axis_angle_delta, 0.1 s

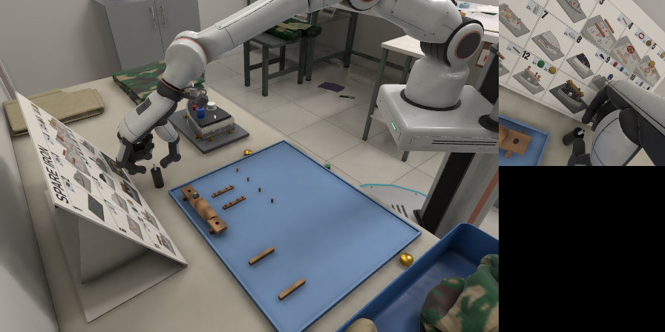R 833 343 51, 0 0 -100, 87 50 -1, 18, tips 24 39 155, 24 94 156, 9 62 106, -14 57 94, -30 55 85. Base. Camera 537 955 551, 7 -79 -61, -100 -8 -2

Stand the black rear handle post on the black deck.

position: 0.0 0.0 -0.5; gripper: 1.7; thumb: 0.0 0.0 0.0; index: 0.0 0.0 0.0; middle: 0.0 0.0 0.0; ring: 0.0 0.0 0.0; little: 0.0 0.0 0.0
base: 0.0 0.0 0.0
